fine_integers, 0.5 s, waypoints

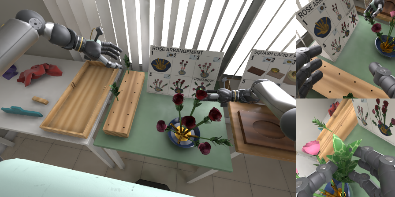R 640 -178 137, 4 96 -27, 66 -23 -72, 30, tips 0 -20 145, 23 14 147, 0 27 146, -23 11 146. L 619 248 333, 31 -74 -59, -92 -40 1, 74, tips 0 47 145, 23 -45 147, 0 -45 147, -23 -45 146. Base. Camera 129 14 739, 59 11 -80, 18 -98 0
64029,-17826,13675,-17662,-6349,-5409,3004,0,-2030,14502,2303,1352,14661,0,2745,14589,-2303,1053,14633,61850,24817,33270,20314,-13307,10210,7429,0,4689,14513,2303,-4481,14687,0,-4510,14653,-2303,-4464,14639,0,0,0

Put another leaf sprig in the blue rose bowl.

62967,-17575,12853,-17660,-6348,-5406,1483,0,-1486,14364,2303,878,14524,0,2635,14585,-2303,689,14479,61837,24800,33281,20310,-13303,10213,7383,0,4724,14515,2303,-4515,14688,0,-4475,14652,-2303,-4534,14620,-1,-1,2
